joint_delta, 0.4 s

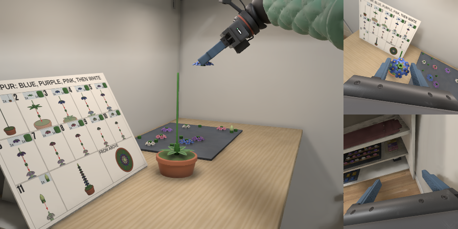R joints -35 -1 1 142 1 -50 -1, 454 -241 565, 84 0 -54, 0 -100 0, 110. L joints 103 60 -86 113 54 -88 -106, 827 375 1068, 70 29 -65, 38 -92 0, 52. Torso joints 479. Base. Camera 492 1174 1082, 46 -87 -18, -88 -47 1

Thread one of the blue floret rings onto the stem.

L497498500488493509494496 B500500501
